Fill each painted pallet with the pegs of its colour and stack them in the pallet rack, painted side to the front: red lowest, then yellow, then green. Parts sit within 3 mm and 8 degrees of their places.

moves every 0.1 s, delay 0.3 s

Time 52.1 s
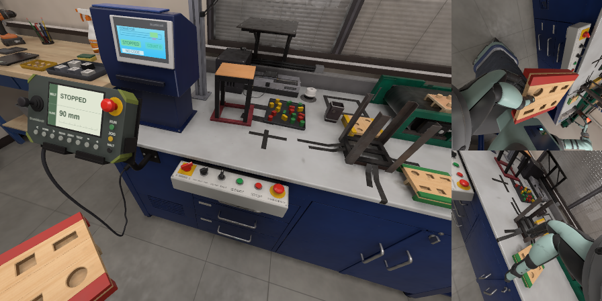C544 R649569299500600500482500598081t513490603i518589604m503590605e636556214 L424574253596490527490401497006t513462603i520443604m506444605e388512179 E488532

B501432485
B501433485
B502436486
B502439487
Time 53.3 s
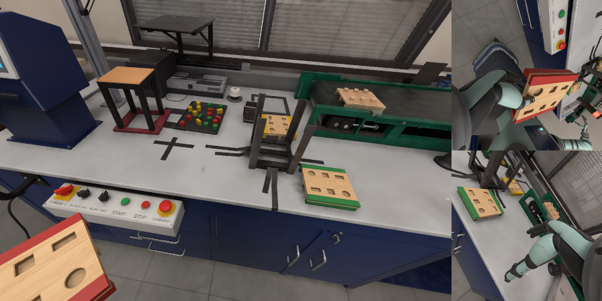C544 R648569299500600500482500598081t513490603i518589604m503590605e635556213 L423573253596490527491400497006t513462603i520443604m506444605e386512179 E488532

hold
hold
hold
hold
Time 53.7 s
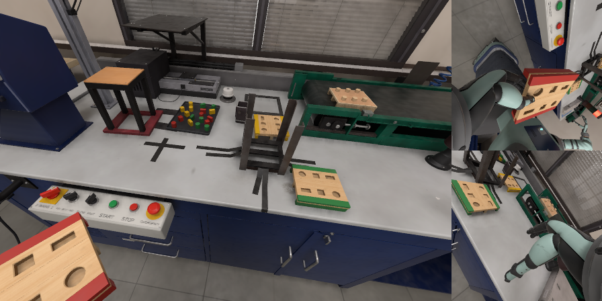C544 R648569299500600500482500598081t513490603i518589604m503590605e635556214 L423574253596490527491400497006t513462603i520443604m506444605e386512179 E488532

hold
hold
hold
hold
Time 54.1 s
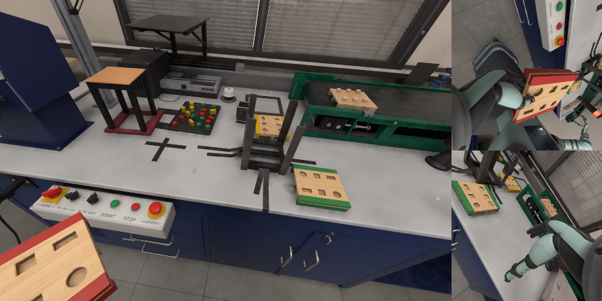C544 R648569299500600500482500598081t513490603i518589604m503590605e636556214 L424574253596490527490400497006t513462603i520443604m506444605e387512179 E488532

hold
L502495511500499500500
L504491524501497500500
L506487537501495500500
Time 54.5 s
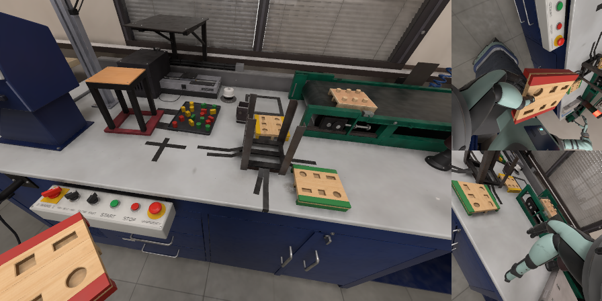C544 R648569299500600500482500598081t513490603i518589604m503590605e636556214 L424574253596490527490400497006t513462603i520443604m506444605e387512179 E488532

L507484547500494500500
L508482553501493499500
L508481556501492499500
L509480557501492500500
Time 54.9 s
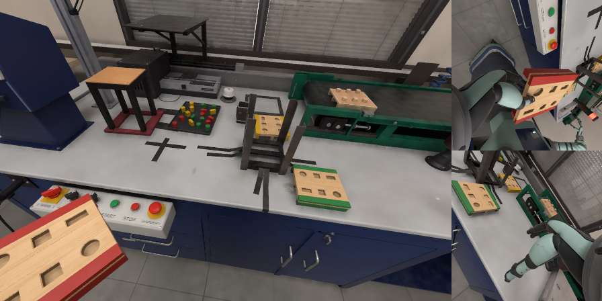C544 R648569299500600500482500598081t513490603i518589604m503590605e636556214 L425571264595491530491400497006t513462603i520443604m506444605e383515184 E488532

L509480556502492500500
L509481556502491500500
L509481557501491499500
L509481557501492499500
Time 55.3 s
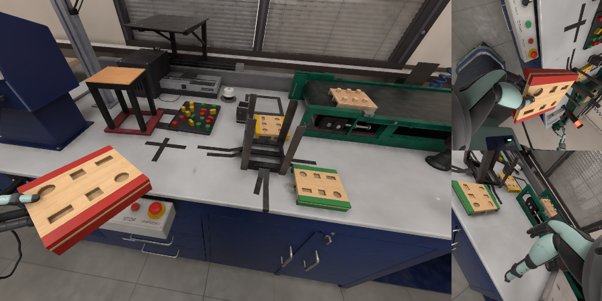C544 R648569299500600500482500598081t513490603i518589604m503590605e636556214 L429563289592491539492400496006t513462603i520443604m506444605e374523199 E488532

L509483557501492500500e502517553
L510486557501491500500e508510553
L510488557502491500500e513507552
L510492557502492500500e517506550
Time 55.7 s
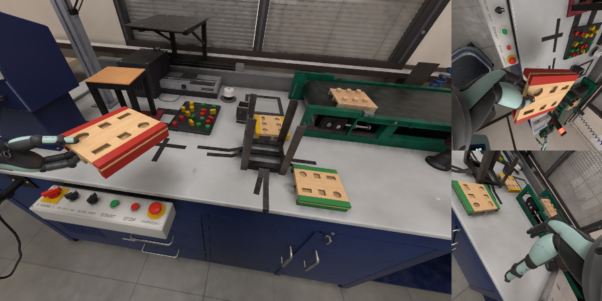C544 R648569299500600500482500598081t513490603i518589604m503590605e636556214 L434556314587490549492400494006t513462603i520443604m506444605e370535221 E488532

L509496557501491500500
L509504552501491500500t503474484m499513496
L508512544501491500500
L506522533502491500500
